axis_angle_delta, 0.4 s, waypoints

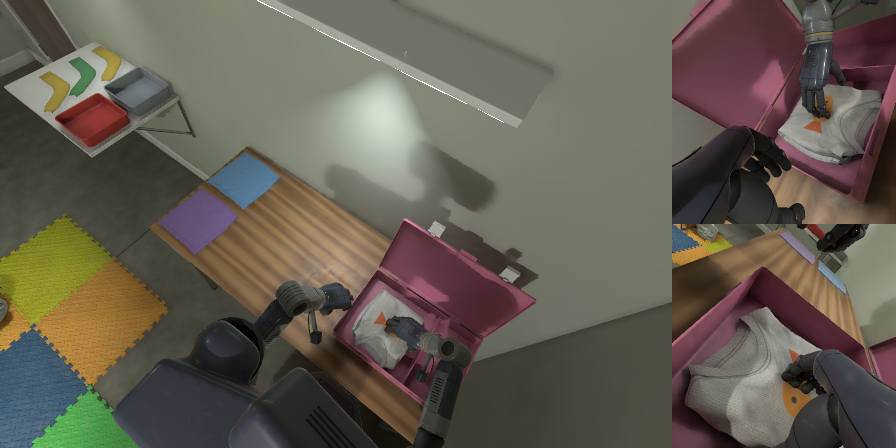R 434 -67 26, 1 5 -100, 10 99 5, 79, tips 15 0 125, 21 94 125, 4 94 125, -13 93 121, -28 94 107. L 353 145 158, 3 0 -100, -82 57 -3, 38, tips 15 -20 124, 21 -73 126, 4 -73 125, -13 -74 122, -27 -76 110. Base. Camera 105 31 1161, 42 25 -87, 59 -80 6

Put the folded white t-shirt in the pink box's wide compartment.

right position: 0.0 1.7 0.0; rotation: -0.07 -0.04 -1.00 0.8; gripper: 3.9; thumb: 0.1 2.4 0.0; index: 0.0 -1.6 0.1; middle: 0.0 -0.9 0.0; ring: 0.0 -0.9 0.0; little: 0.0 -0.8 0.2
left position: 0.0 0.0 0.0; gripper: 3.8; thumb: 0.0 0.0 0.0; index: 0.0 0.0 0.0; middle: 0.0 0.0 0.0; ring: 0.0 0.0 0.0; little: 0.0 0.0 0.0
base: 0.0 -0.1 0.0
